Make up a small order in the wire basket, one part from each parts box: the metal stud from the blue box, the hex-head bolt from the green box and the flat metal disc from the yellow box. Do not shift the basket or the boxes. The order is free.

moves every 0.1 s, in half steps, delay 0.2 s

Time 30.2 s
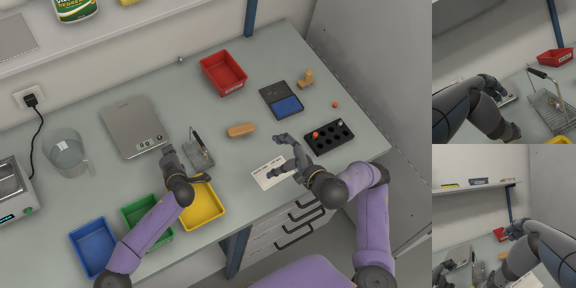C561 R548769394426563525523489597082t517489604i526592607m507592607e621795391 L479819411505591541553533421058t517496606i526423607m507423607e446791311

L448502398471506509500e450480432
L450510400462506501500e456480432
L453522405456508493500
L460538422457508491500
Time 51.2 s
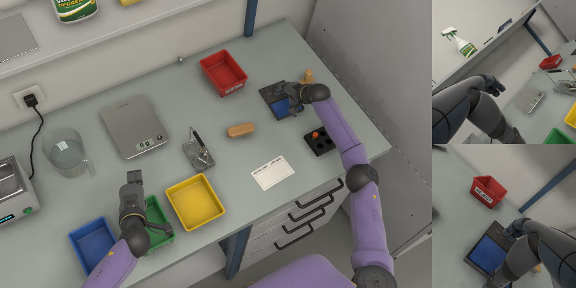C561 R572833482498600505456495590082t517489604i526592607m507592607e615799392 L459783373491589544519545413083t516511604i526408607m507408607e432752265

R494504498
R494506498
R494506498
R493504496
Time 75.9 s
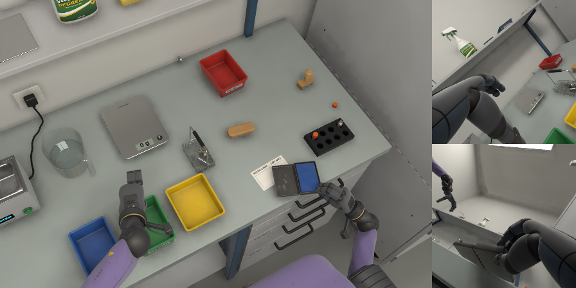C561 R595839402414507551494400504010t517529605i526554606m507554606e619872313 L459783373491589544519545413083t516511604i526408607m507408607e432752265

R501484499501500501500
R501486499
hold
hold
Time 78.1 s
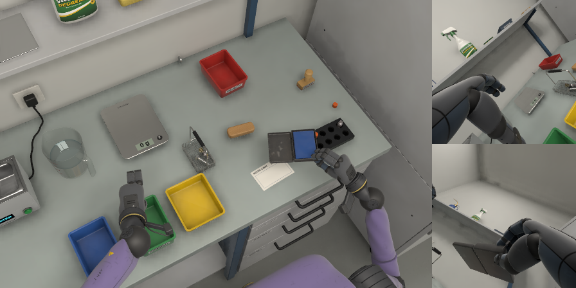C561 R584800412423523560482403514010t517529605i526554607m507554607e646861331 L459783373491589544519545413083t516511604i526408607m507408607e432752265

R460470536497508495500
R458474538496506496500
R458478538496506496500
R460484536
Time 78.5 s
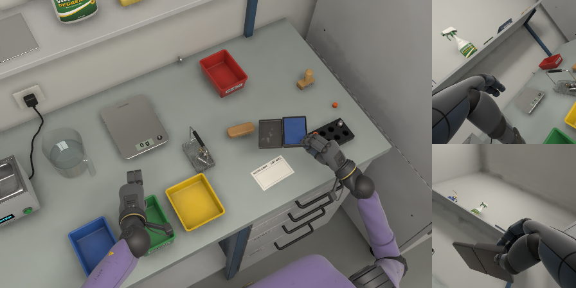C561 R575794420428528563479404518010t517529605i526554607m507554607e647855345 L459783373491589544519545413083t516511604i526408607m507408607e432752265

R462488533499502499500
R469490526
R477492517
R488496508
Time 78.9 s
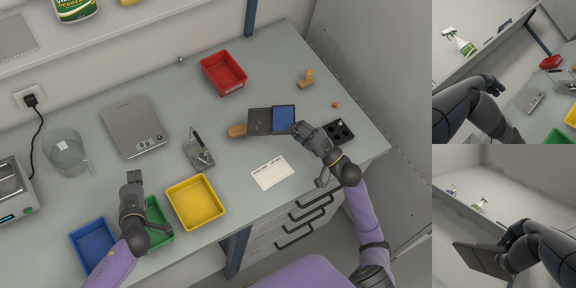C561 R567791429430531564478405521010t517529605i526554607m507554607e637854357 L459783373491589544519545413083t516511604i526408607m507408607e432752265

hold
R501496499
hold
hold
hold
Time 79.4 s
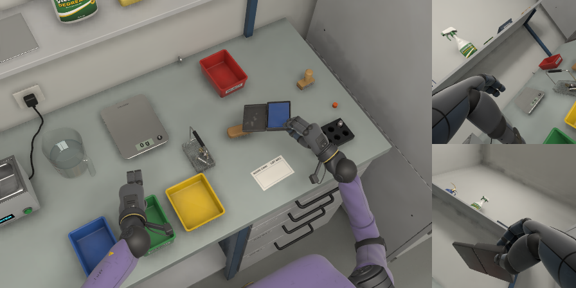C561 R564791431429531564478405521010t517529605i526554607m507554607e633853359 L459783373491589544519545413083t516511604i526408607m507408607e432752265

Re516490503
Re546472506
Re561460509
Re559456509
R500498497e550456507
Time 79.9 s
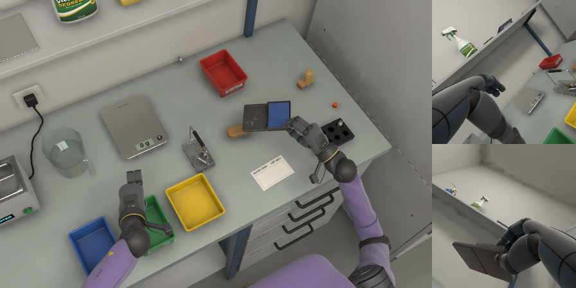C561 R564791431430531564478405521010t517529605i526554607m507554607e638850360 L459783373491589544519545413083t516511604i526408607m507408607e432752265

R500498497501500499500e540458506
Re534462506
Re529466507
Re524468506
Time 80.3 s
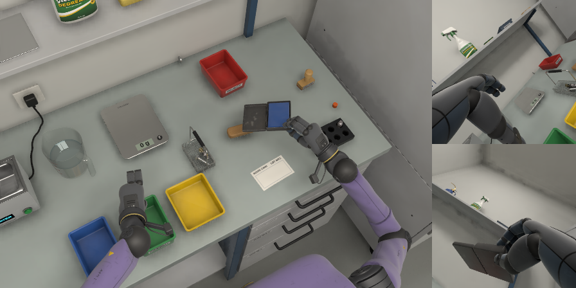C561 R564791431430531564477405521010t517529605i526554607m507554607e650841361 L459783373491589545519545413083t516511604i526408607m507408607e432752265

R501496496e522470506
R501496496e519472506
Re516472506
Re514472505
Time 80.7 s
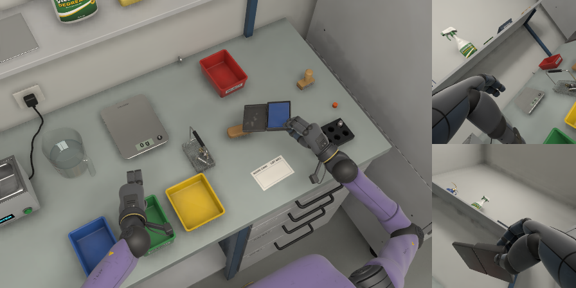C561 R564791431430531564477405521010t517529605i526554607m507554607e656834362 L459783373491589544519545413083t516511604i526408607m507408607e432752265

Re513474503
Re512474505
Re512474505
R500498497e512472505
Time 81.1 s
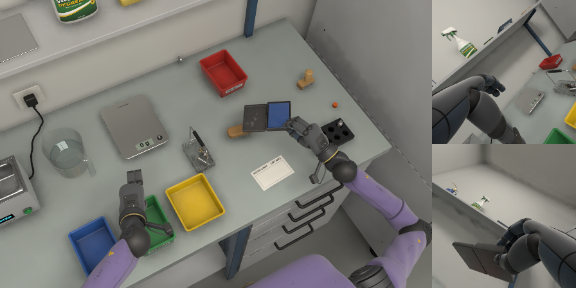C561 R564791431430531564477405521010t517529605i526554607m507554607e660828363 L459783373491589544519545413083t516511604i526408607m507408607e432752265

Rt502524489e512470505
Re512468505
Re509468505
Re509468505
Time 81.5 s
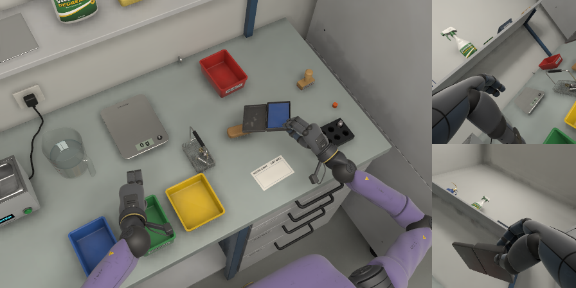C561 R564791431430531564477405521010t517529605i526554607m507554607e663821363 L459783373491589544519545413083t516511604i526408607m507408607e432752265

R503498497e509466505
Re507468504
hold
hold
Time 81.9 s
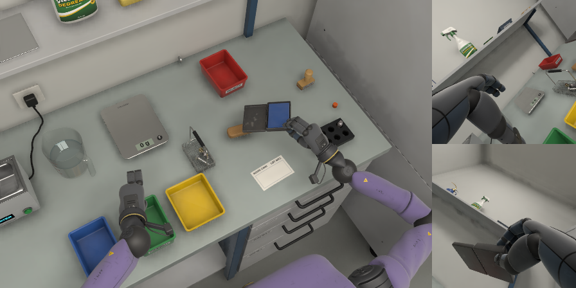C561 R564791431430531564477405521010t517529605i526554607m507554607e665813364 L459783373491589544519545413083t516511604i526408607m507408607e432752265

hold
hold
hold
R486498509499502499500
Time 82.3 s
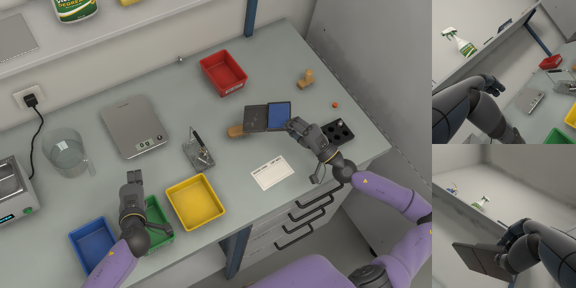C561 R564791431430531564477405521010t517529605i526554607m507554607e666811364 L459783373491589544519545413083t516511604i526408607m507408607e432752265

R472502523499504499500
R462504531500504497500
R458506535498506496500
R455502535498506496500
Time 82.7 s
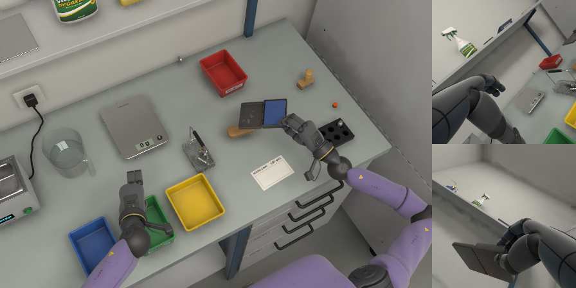C561 R560792435431532565477405522010t517529605i526554607m507554607e663813367 L459783373491589544519545413083t516511604i526408607m507408607e432752265

R454504537498506496500
R454506537498506496500
R456504538498506496500
R456504538500506494500e444498533
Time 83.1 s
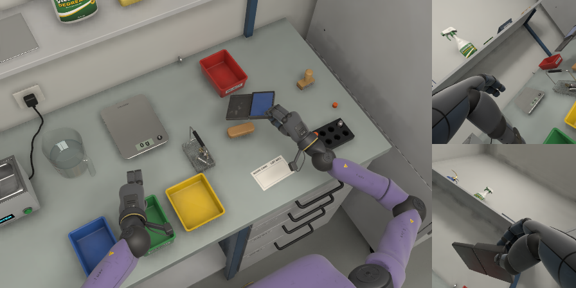C561 R550794444435536568474407525010t517529605i526554607m507554607e652816375 L459783373491589544519545413083t516511604i526408607m507408607e432752265

R454504537500508494500e442496532
R454504537498508496500e441498528
R454504537498506496500
R456504538498506496500
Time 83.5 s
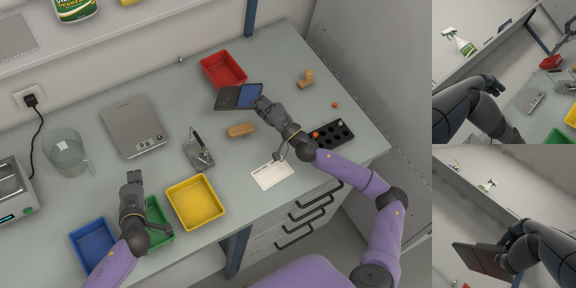C561 R540795453440539570472408527010t517529605i526554607m507554607e641816382 L459783373491589544519545413083t516511604i526408607m507408607e432752265

R456504538498506496500
R454504537498506496500
R454504537498506496500
R456504538498506496500
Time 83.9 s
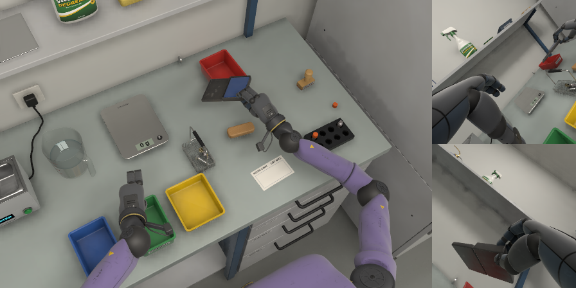C561 R530797462445542572470409530010t517529605i526554607m507554607e628815387 L459783373491589544519545413083t516511604i526408607m507408607e432752265

R456504538500506497500
R454504537500506497500
R454504537498506496500e422482506
R458502535498508496500
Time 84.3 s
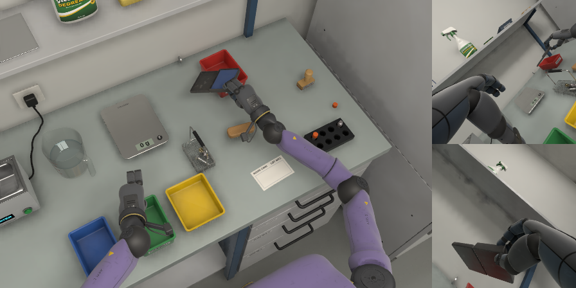C561 R519799471449545574469411533010t517529605i526554607m507554607e613814390 L459783373491589544519545413083t516511604i526408607m507408607e432752265

R462500533498506496500
R468500527500504497500
R476500518500504497500
R488500508
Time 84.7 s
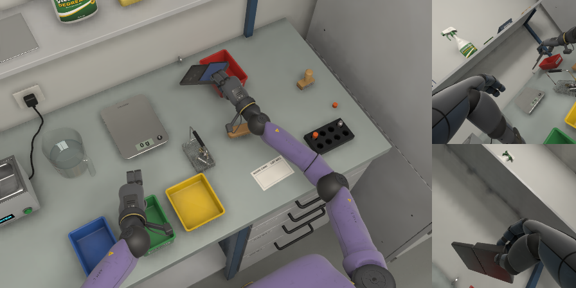C561 R510800480454547575467412535010t517529605i526554607m507554607e597810390 L459783373491589544519545413083t516511604i526408607m507408607e432752265

hold
hold
R504496496
hold
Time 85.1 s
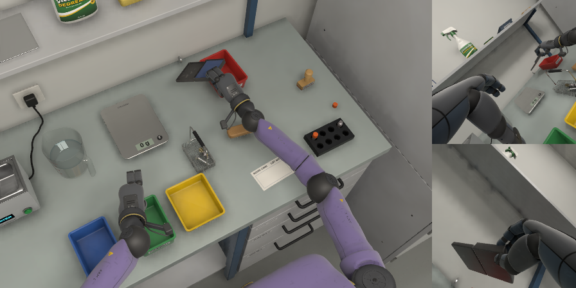C561 R507801482456548576467413536010t517529605i526554607m507554607e589809389 L459783373491589544519545413083t516511604i526408607m507408607e432752265

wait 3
R505494494
hold
hold
R502494494
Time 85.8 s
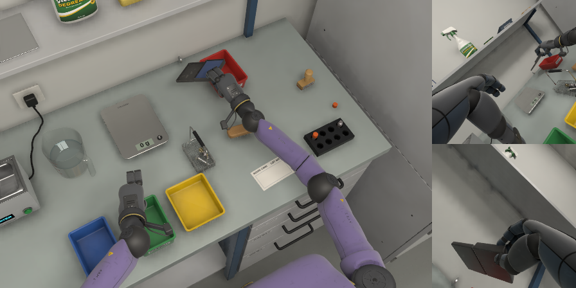C561 R508801482456548576467413536010t517529605i526554607m507554607e589809389 L459783373491589544519545413083t516511604i526408607m507408607e432752265

hold
hold
L503496497
R503492497t501524490e497500503 L503494497e502504504
Re502504510 Le502512504
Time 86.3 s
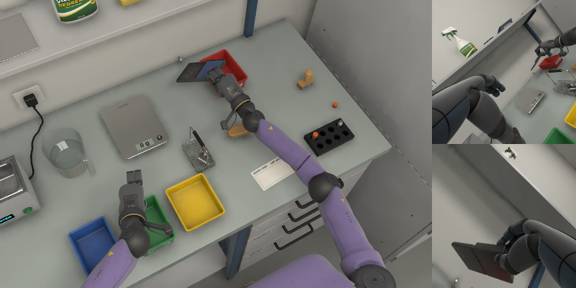C561 R508801481456548575467413536010t517529605i526554607m507554607e590809389 L459783373491589544519545413083t516511604i526408607m507408607e432752265

Re505510512 Le499518504
Re508512515 Le499522504
R502492494e510512516 Le499524504
Re508514518 Le500526506
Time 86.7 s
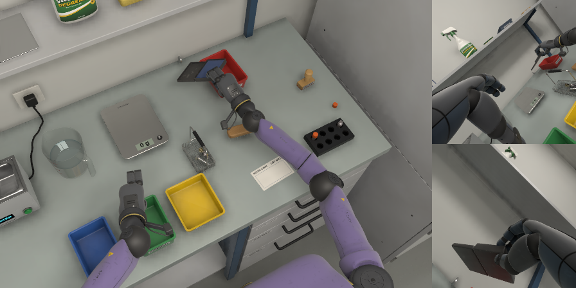C561 R508801481456548576467413536010t516529605i526554607m507554607e591810391 L459783373491589544519545413083t516511604i526408607m507408607e432754265

Re505514518 Le499528507
R503496497e504516517 Le498528509
R501496499e501514514 L501496499e499524507
R503498497e499512510 L501498499e499520507
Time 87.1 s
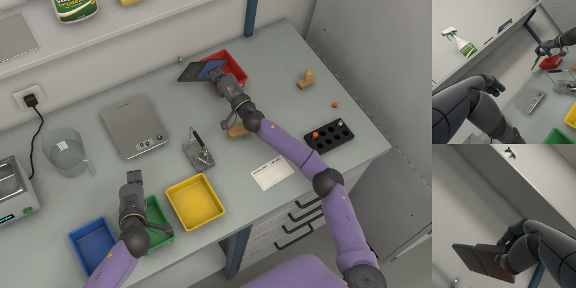C561 R508801481456548576467413536010t516529605i526554607m507554607e595813395 L459783373491589544519545413083t516511604i526408607m507408607e432760265

R501498496e496510507 L501500499e499516507
Le499510507
hold
hold
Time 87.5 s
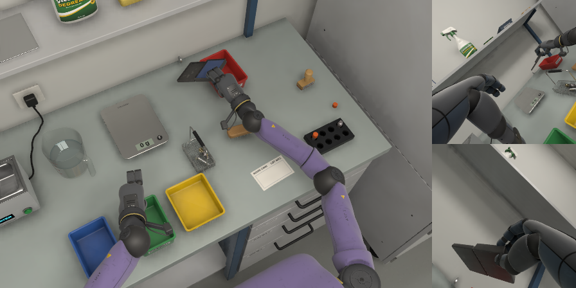C561 R508801481456548576467413536010t516529605i526554607m507554607e596815398 L459783373491589545519545413083t516511604i526408607m507408607e432764266

hold
hold
R501498499
R499498504
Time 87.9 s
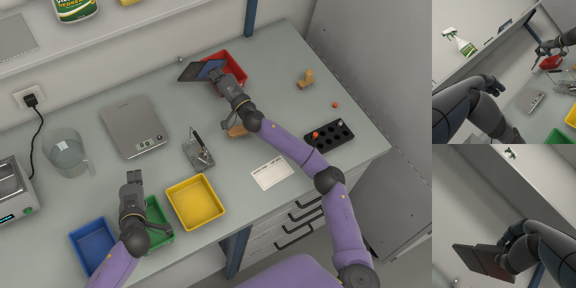C561 R508801481456548576467413536010t516529605i526554607m507554607e596816398 L459783373491589545519546413083t516511604i526408607m507408607e432765266

R494500513
R489502522t503524490
R485502526501500501500
R487500523
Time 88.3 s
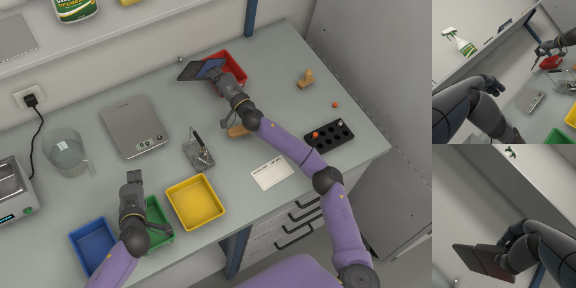C561 R507801483456548576467413536010t516529605i526554607m507554607e594815398 L459783373491589545519545413083t516511604i526408607m507408607e432765266

R490500518
R494498510
hold
hold
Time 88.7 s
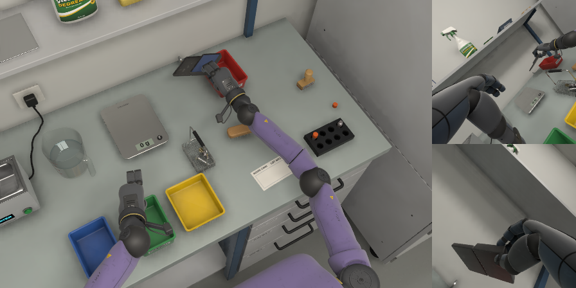C561 R504802489455548576467413536010t517529605i526554607m507554607e584814396 L459783373491589544519545413083t516511604i526408607m507408607e432765266

hold
hold
R504496496
hold
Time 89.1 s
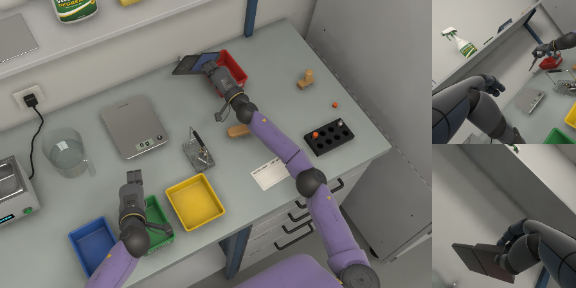C561 R503802490455548576467413536010t517529605i526554607m507554607e582814395 L459783373491589545519545413083t516511604i526408607m507408607e432765266

R504494496 L503496497
R504492496e497500503 L503494497e500506506
Re503504508 Le499514507
Re505510512 L501496499e499522510
Re507512517 Le499524510
Re507514517 Le499528510
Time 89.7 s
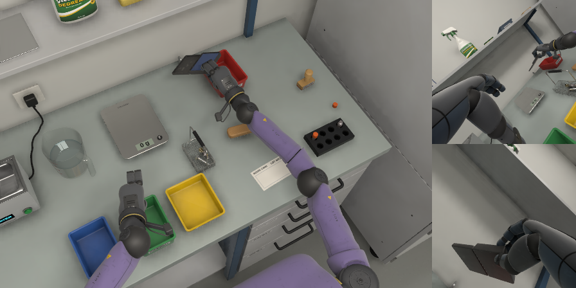C561 R503802489455548576467413536010t517529605i526554607m507554607e584814396 L459783373491589544519545413083t516511604i526408607m507408607e432766266

Re505516515 Le499528513
R501494496e502516515 Le499528513
R503496497e499514513 L503498497e499526513
R503498497e498512509 L501500499e499520513
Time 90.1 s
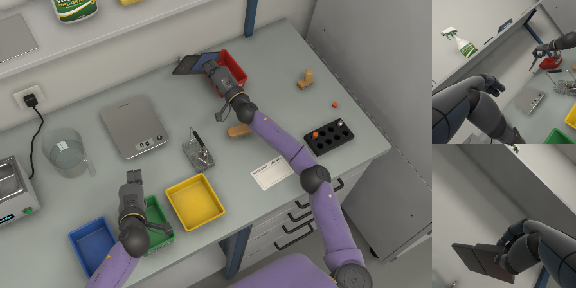C561 R503802489455548576467413536010t517529605i526554607m507554607e587817400 L459783373491589544519545413083t516511604i526408607m507408607e432772268

Re495508506 Le499512510
R503498497
hold
hold
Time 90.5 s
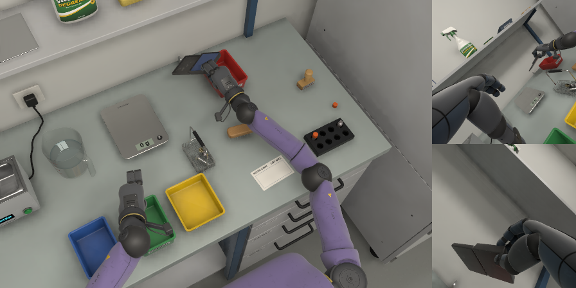C561 R503802489456548576467413536010t517529605i526554607m507554607e588820403 L459783373491589545519545413083t516511604i526408607m507408607e431776269

hold
Rt504524490
Re493492499
Re497480497
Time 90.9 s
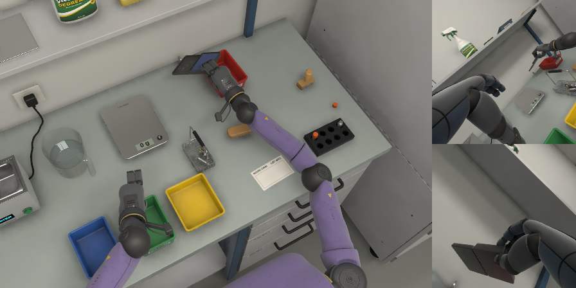C561 R503802489455548576467413536010t517529605i526554607m507554607e588820403 L459783373491589545519546413083t516511604i526408607m507408607e431776269

Re497476497
Re494476495
Re493476493
Re491478495
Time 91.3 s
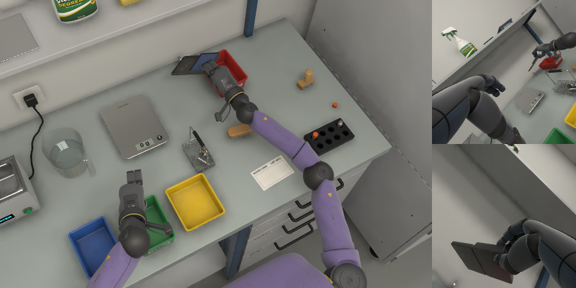C561 R503802490455547576467412536010t518529605i526554607m507554607e589816403 L459783373491589545519545413083t516511604i526408607m507408607e431776269

Re490478494
hold
Re488480492
R503500497e487478491
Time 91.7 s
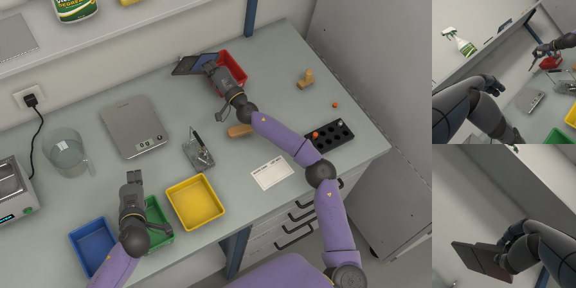C561 R503803490455547576467412536010t518529605i526554607m507554607e589810401 L459783373491589544519545413083t516511604i526408607m507408607e431776269

Re484478491
R503498497499502499500
Re482482490
R503498497500500500500e482484490
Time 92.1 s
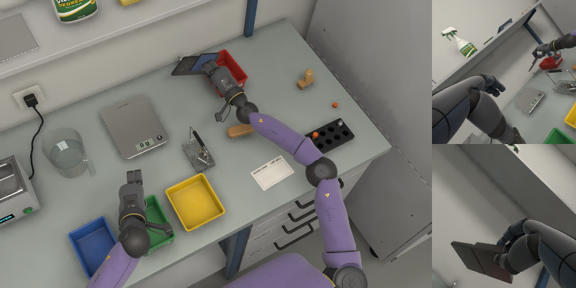C561 R503802490455547576467412535010t518529605i526554607m507554607e588805400 L459783373491589545519545413083t516511604i526408607m507408607e431776269

Re484492494
R503496497
R503496497
hold
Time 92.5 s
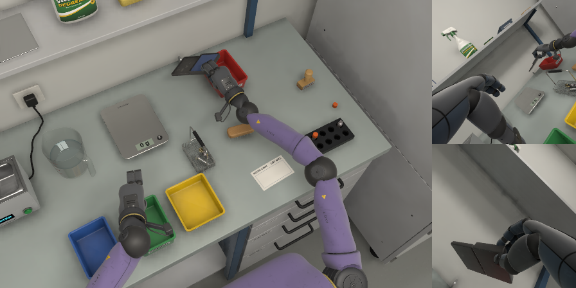C561 R503802489456548576467413536010t518529605i526554607m507554607e586800398 L459783373491589545519546413083t516511604i526408607m507408607e431776269

hold
hold
R503494497 L503496497
Rt501524490e493506502 L503494497e501508508
R502494494e495508503 Le501516511
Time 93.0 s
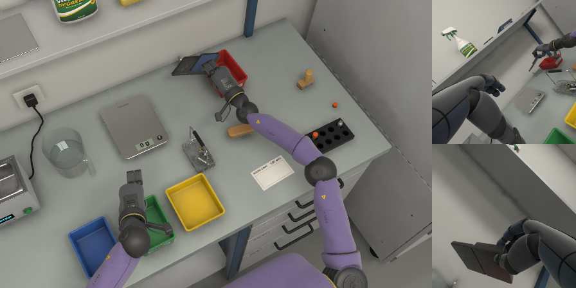C561 R503802490456548576467413536010t518529605i526554607m507554607e586800398 L459783373491589545519545413083t516511604i526408607m507408607e431776269

R501496496e496510504 Le499522513
Re496510504 Le497528519
R504492496501500501500e496512504 Le493536523
R503494497e496516504 Le490540529
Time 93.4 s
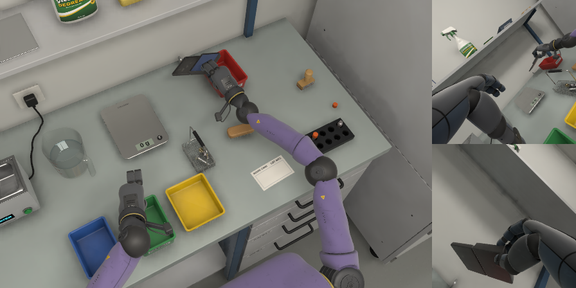C561 R503802489456548576467413536010t517529605i526554607m507554607e587800398 L459783373491589544519545413083t516511604i526408607m507408607e432779270

Re493516505 Le491542532
Re493516505 Le492540533
R501496496e492516503 L501498499e493534532
R503498497e492514503 Le495528527
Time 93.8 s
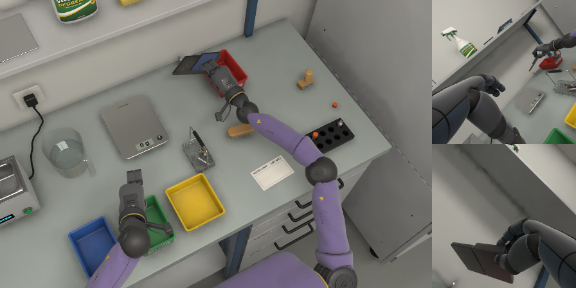C561 R503802489456547576467412536010t517529605i526554607m507554607e587802399 L459783373491589544519545413083t516511604i526408607m507408607e430787275

Re490514505 Le496522523
R501498499 L501500499
hold
hold
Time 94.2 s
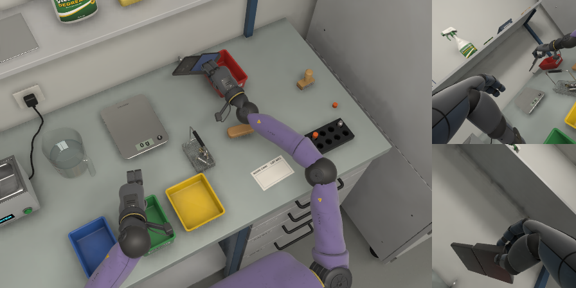C561 R503802489456547576467412535010t517529605i526554607m507554607e587804399 L459783373491589544519545413083t516511604i526408607m507408607e429793280

hold
L500498500
hold
R500498497
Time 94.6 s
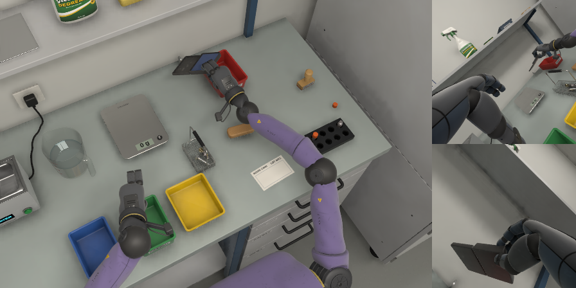C561 R503802490456547576467412535010t517529605i526554607m507554607e587804399 L459783373491589545519546413083t516511604i526408607m507408607e429794280

R496504504
R494512513500502503500
R494516516e481538518
R494514516e479542521
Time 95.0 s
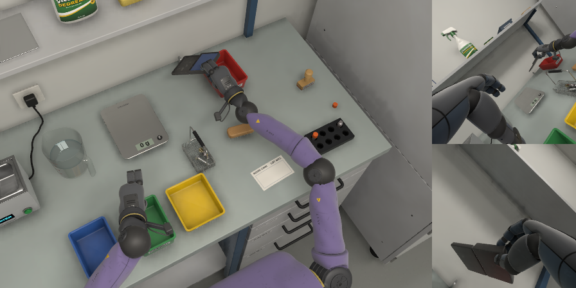C561 R502803491456547576467412536010t517529605i526554607m507554607e586805399 L459783373491589545519546413083t516511604i526408607m507408607e429794280

R494514516501502501500
R492514515503502503500
R494510513
R494514513500502503500
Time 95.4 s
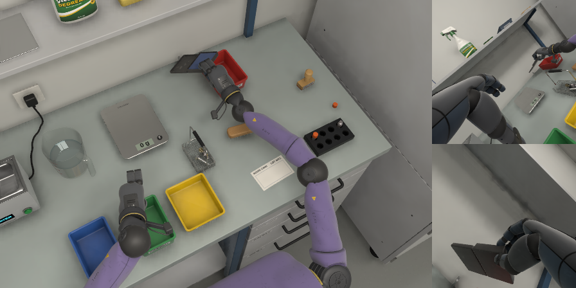C561 R500808495456547577469412536010t517529605i526554607m507554607e583811402 L459783373491589544519545413083t516511604i526408607m507408607e429794281

R492516515
R492514515
R494512513503500503500
R495510509
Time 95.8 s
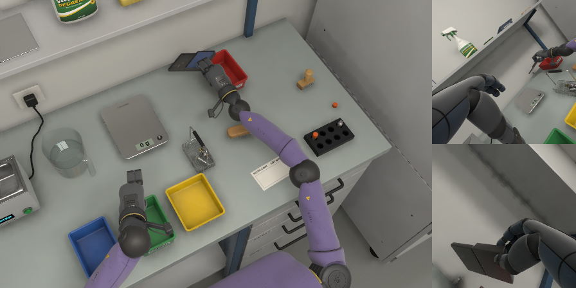C561 R499811499456546577471411536010t517529605i526554607m507554607e579817404 L459783373491589545519546413083t516511604i526408607m507408607e429794281

R499506504501502501500
hold
hold
hold
